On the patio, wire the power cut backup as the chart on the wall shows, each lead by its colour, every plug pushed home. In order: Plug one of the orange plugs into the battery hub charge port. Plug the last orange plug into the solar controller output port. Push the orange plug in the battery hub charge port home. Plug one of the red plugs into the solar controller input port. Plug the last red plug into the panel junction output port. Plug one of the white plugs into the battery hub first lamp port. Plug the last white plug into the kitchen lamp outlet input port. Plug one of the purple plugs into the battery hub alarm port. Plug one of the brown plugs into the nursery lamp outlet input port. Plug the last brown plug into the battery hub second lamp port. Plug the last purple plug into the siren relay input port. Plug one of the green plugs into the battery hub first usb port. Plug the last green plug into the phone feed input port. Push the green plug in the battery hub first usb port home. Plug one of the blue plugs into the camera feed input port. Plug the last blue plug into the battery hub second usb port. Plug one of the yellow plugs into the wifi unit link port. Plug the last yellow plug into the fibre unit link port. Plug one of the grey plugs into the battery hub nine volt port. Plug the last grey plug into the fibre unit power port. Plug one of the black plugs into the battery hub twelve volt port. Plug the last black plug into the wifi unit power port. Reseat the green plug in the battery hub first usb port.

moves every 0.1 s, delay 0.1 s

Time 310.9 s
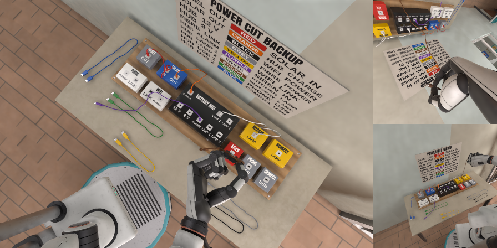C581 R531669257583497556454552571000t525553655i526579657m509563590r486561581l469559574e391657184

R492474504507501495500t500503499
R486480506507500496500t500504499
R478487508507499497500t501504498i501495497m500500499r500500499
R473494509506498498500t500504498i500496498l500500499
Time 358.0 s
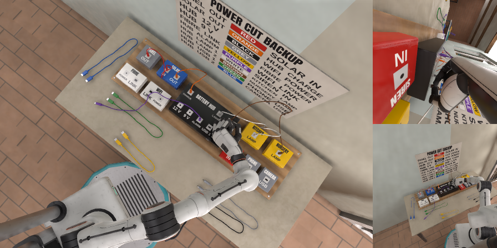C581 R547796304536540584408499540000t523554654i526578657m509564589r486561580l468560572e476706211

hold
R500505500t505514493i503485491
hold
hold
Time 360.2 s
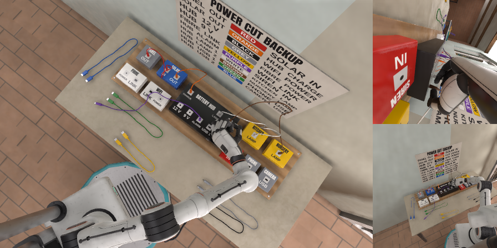C581 R547795302536540584408499540008t525545654i525588657m509562604r486557594l470556584e476704211

R496496489
R495493488
R495491487
R497492490
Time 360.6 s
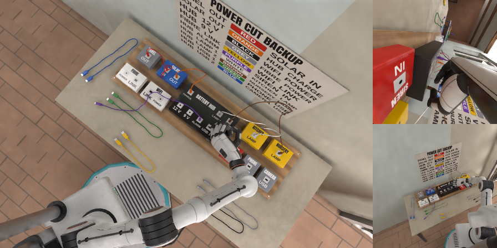C581 R545793298536540584408498540008t525545654i525588657m509562605r486557594l470555585e475701208

hold
R499501499
hold
hold
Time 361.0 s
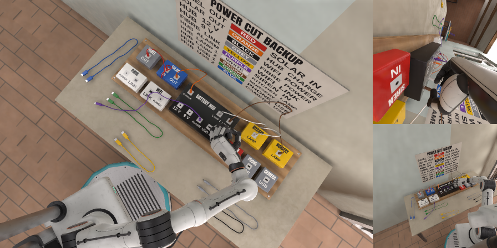C581 R544791295536540584408499540008t525545654i525588657m509562605r486557594l470555585e474699207

R498499498500501501500
R495496496500502502500
R489491491500505505500
R483487487500508508500
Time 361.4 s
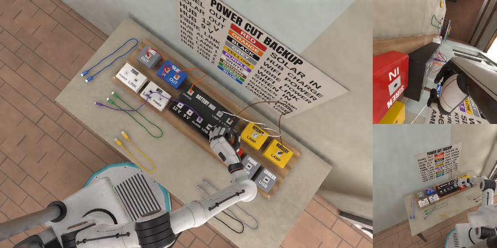C581 R544790294537541584409497541008t525545654i525588657m509562605r486557594l470555585e473697206

R477483484500511510500
R473480483500513511500
R471480486500512511500
R471483493500510511500
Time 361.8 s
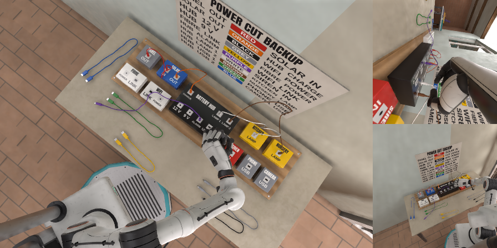C581 R535783288544546577418485556008t525545654i525588657m509562605r486557594l470555585e463684202

R468488502500509511500
R465492510500508512500
R462494514501507512500
R460494516501507512500
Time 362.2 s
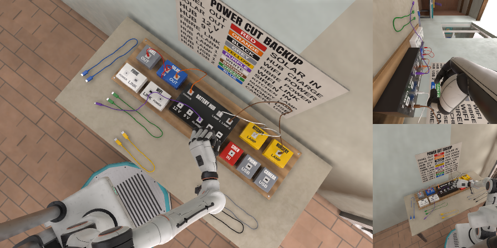C581 R521777287546555570432472567008t525545654i525588657m509562605r486557594l470555585e450673201

R459493517500506511500
R459493518500505511500
R460493518500505510500
R461493517500505510500
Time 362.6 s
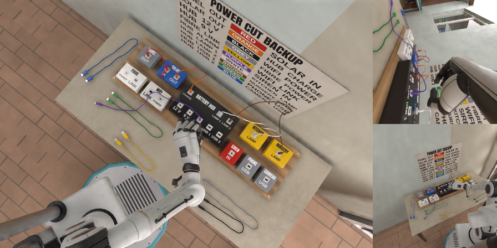C581 R503774295543562565445461574008t525545654i525588657m509562605r486557594l470555585e437666202

R460494517500504510500
R461495517501503510500
R462498517501503510500
R463501515500504511500
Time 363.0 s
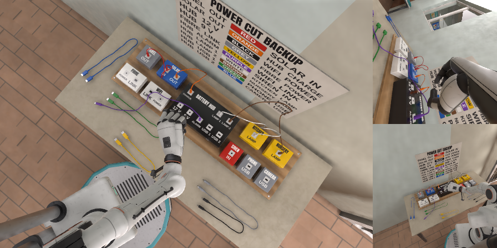C581 R486771302538569562457454578008t525545654i525588657m509562605r486557594l470555585e425661201

R463504514499503511500
R465506513498502510500
R465507513498503511500
R463508513498503511500
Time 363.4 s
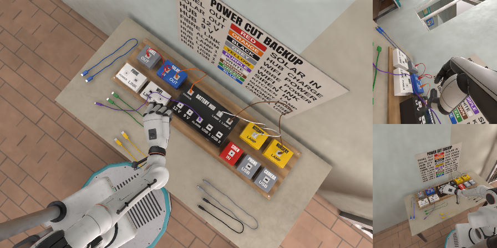C581 R470773309530576558469450581008t525545654i525588657m509562605r486557594l470555585e418660201

R461509514498502511500
R461509514498502511500
R463508514498502512500
R463508514497502511500
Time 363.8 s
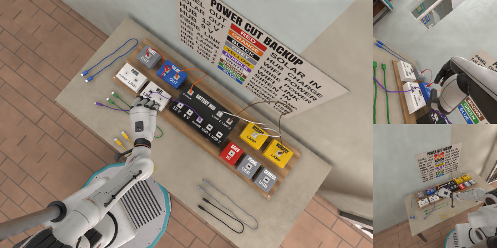C581 R452776315519582554482449584008t525545654i525588657m509562605r486557594l470555585e413659202

R462509514496502511500
R461510514496502511500
R462510513497503511500
R461509513497503511500
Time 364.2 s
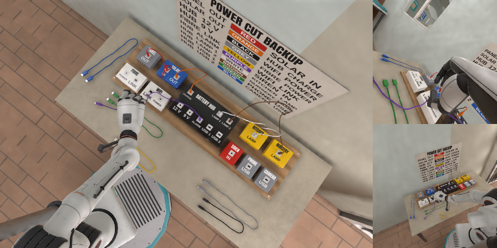C581 R435780321506588548494452588008t525545654i525588657m509562605r486557594l470555585e410659204

R462509512496502511500
R463511511495502511500
R464515507495503510500
R465518503494504510500
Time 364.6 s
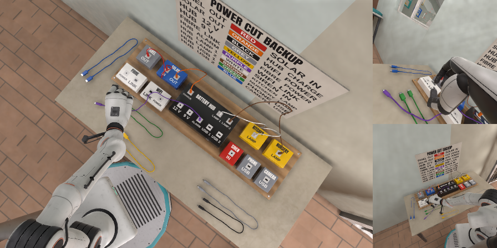C581 R418785326494591542506459591008t525545654i525588657m509562605r486557594l470555585e408660208

R467520499493504510500
R469523497492504509500
R470525495492504508500
R469525494491504509500
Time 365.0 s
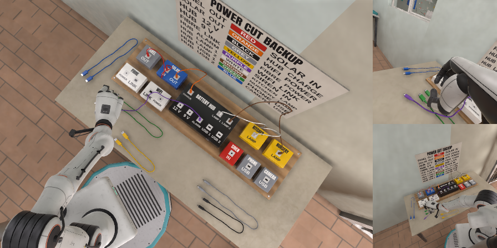C581 R403793326483593532517471594008t525545654i525588657m509562605r486557594l470555585e405661214

R470524494491504509500
R474522495492503507500
R480518496494503505500
R486513497496502503500
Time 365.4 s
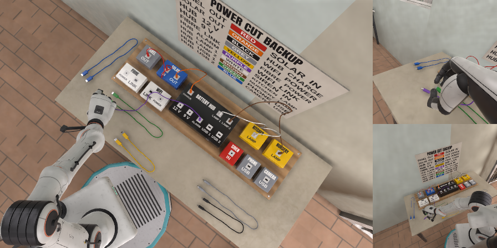C581 R389803323473594521525486596008t525545654i525588657m509562605r486557594l470555585e402664221

R493507498498501502500
R498503499
hold
hold
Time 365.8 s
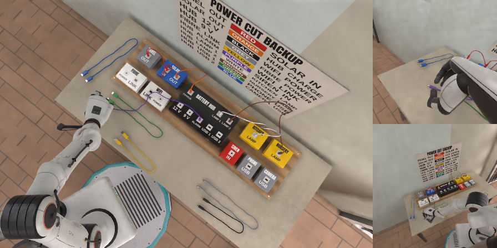C581 R385807322470594518528491596008t525545654i525588657m509562605r486557594l470555585e401665223

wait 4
R501502500
R502504500t500501500i500499500
R502506501
R501507503
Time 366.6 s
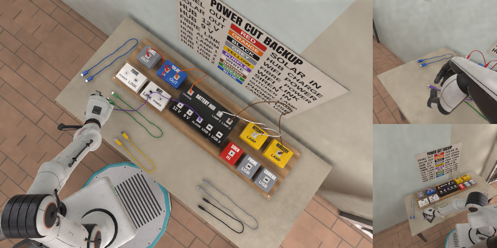C581 R386807323470594518528491596008t525546654i525588657m509562605r486557594l470555585e401665224

R502509504
R503510504
R503512504500501500500
R503512505
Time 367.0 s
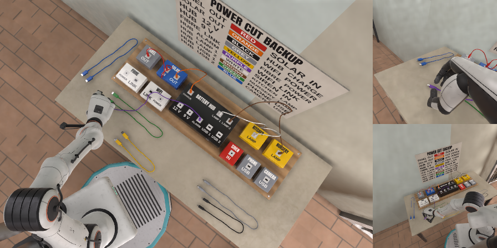C581 R386811324470594518528491596007t525546654i525587657m509562605r486557594l470555585e401667228

R504512505
R504511505501501500500
R502510504
R501508503
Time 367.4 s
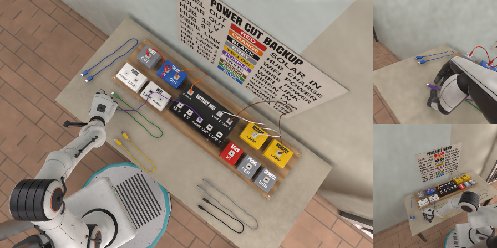C581 R388815327470594518529491595007t525546654i525587657m509562605r486557594l470555585e402670233

R501506502
R502503501
R501502500
hold
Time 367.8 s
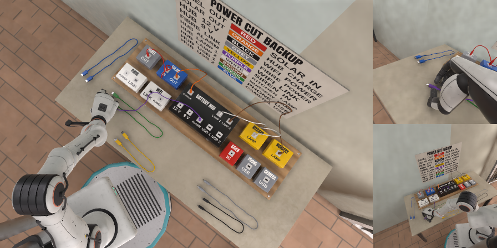C581 R388818328470594519529490595007t525546654i525587657m509562605r486557594l470555585e402672235

hold
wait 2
R500502500
R500503500
hold
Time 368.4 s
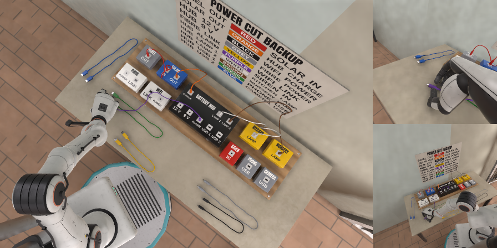C581 R388818328471594519529490595007t525546654i525587657m509562605r486557594l470555585e402672236

R501502499
R501503499
hold
R500503500
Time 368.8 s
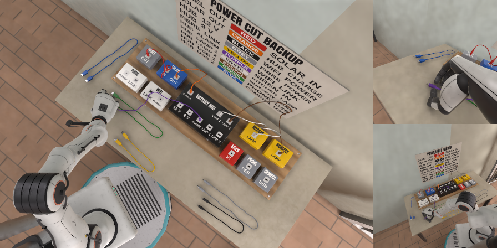C581 R388819328470594519529490595007t525547654i525587657m509562605r486557594l470555585e402673236

hold
R500502499t499500501
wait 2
Rt499501501i500497500
Rt500504501i501495500
Ri501495500
R500502500t500504500i501494500
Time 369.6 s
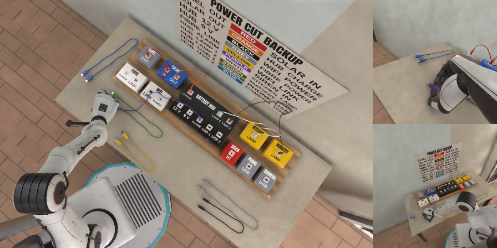C581 R388819328471594519529490595002t525549655i526584657m509562605r486557594l470555585e402673236

Rt499503500i500495500
Rt499503500i500494500
Rt499499500i500499499
Rt500501499i501497498m499500499r500500498l500500499
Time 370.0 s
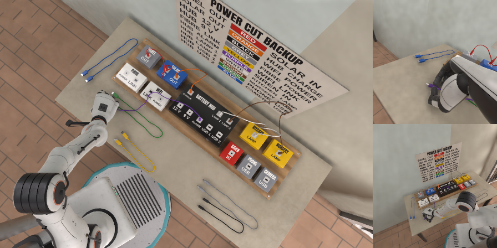C581 R388819328471594519529490595000t525552655i526579658m509562605r486557594l470555585e402673236

Rt500502498i501497497m500500496r500500496l500500497
Rt500503498i500496498m500500495r500500496l500500496
Rt500503499m500500495r500500496l501501496
Rm500500496r500501497
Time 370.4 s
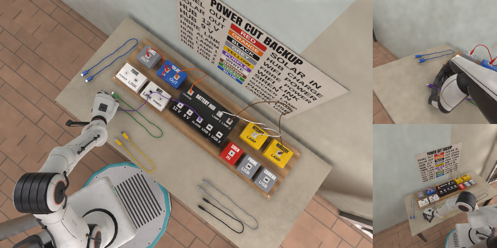C581 R388819328471594519529490595000t525552654i526578656m509562601r486557590l470556581e402673236

R500502499t501504499m500500496r500501496l500501497
Rt500503499i500498499m500500496l500501497
Ri500497499m500500496r500501497l500501497
Rm500501497r500501497l500501497
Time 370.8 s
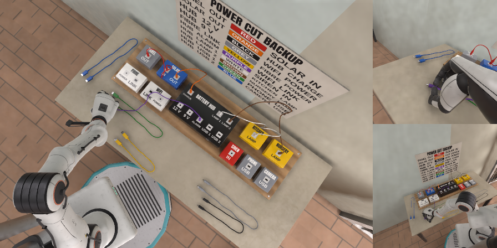C581 R388819328471594519529490595000t525552654i526578656m509562595r486557586l470557577e402673236

Rr499501498
Rr499502499
Rm500499501l500500501
Rt501503499m500499502r500500501
Rl501499502
R500500499r500499501
Rm500500502r500500501
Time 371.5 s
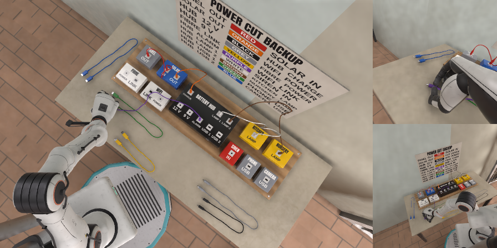C581 R388819328471594519529490595000t525552654i526578656m509562595r486559584l469558576e402673236

R500499500i501496499r500500501
R500495500t501504498m500500499r500501499l500501499
R500492500t500504499m500501497r500501498l500501498
R501491499m500501497r500501497
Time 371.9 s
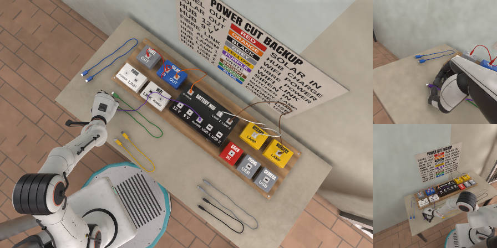C581 R388817328470594519529490595000t525552654i526578657m509562596r486559585l470557577e402672235

R501490499t500504498m500501498
R500488500
R500488500
R500487500
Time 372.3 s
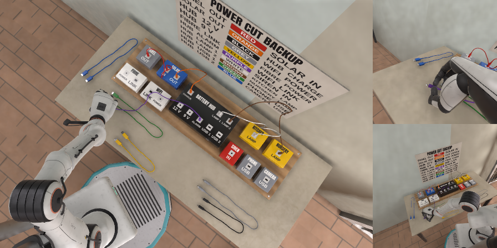C581 R388813328471594519529490595000t525552655i526578657m509563593r486560582l469558575e402669231

R501488499
R500489499
R500492500
R500496500
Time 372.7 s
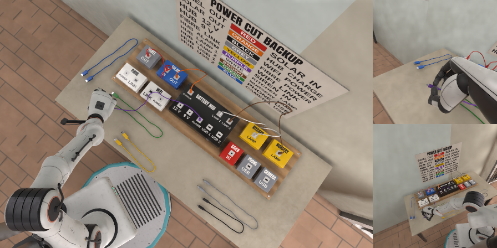C581 R388807328471594519529490595000t525552655i526578657m509563592r486560582l469558575e402667226

hold
hold
R502497500501500500500
R505491501502500499500
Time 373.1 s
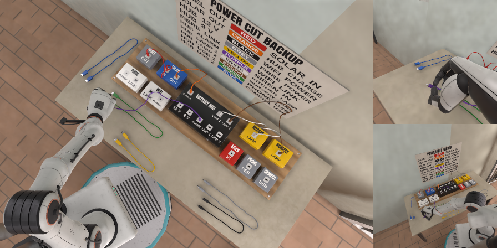C581 R388806328471594519529490595000t525552655i526578657m509563592r486560582l469558575e402666225

R508482502504499498500
R510475502506498497500
R513471502508498496500
R515469503509498496500
